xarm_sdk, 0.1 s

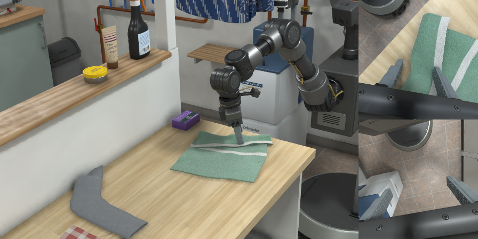R 312 51 207, 0 0 -100, 0 100 0, 110. L 165 728 24, -15 -19 -97, -54 84 -8, 60. Camera -604 2133 879, 52 -73 -44, -82 -57 -4
right.set_servo_cartesian([312.5, 50.9, 206.8, -180.0, 0.0, -179.9])
right.set_gripper_position(850)
left.set_servo_cartesian([164.6, 727.5, 24.5, -175.2, -12.9, -148.4])
left.set_gripper_position(464)

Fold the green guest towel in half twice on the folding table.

right.set_servo_cartesian([312.5, 51.0, 206.8, -180.0, 0.0, -179.9])
left.set_servo_cartesian([165.2, 726.8, 22.2, -175.3, -13.4, -148.4])
left.set_gripper_position(418)
